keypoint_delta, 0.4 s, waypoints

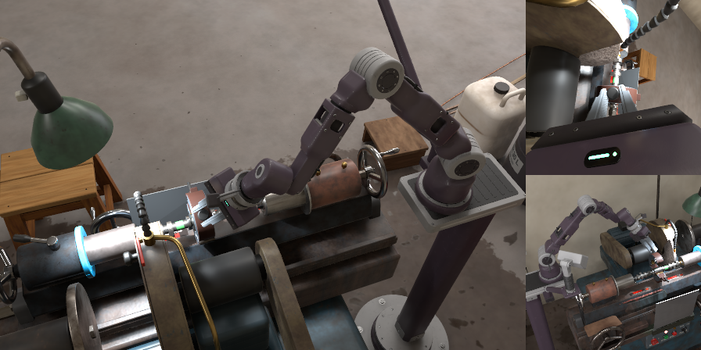R -125 905 649, -56 80 24, -54 -56 63, 26. Camera 1928, 0 77 64, 100 0 0

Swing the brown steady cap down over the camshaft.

R488492537510506463513525464
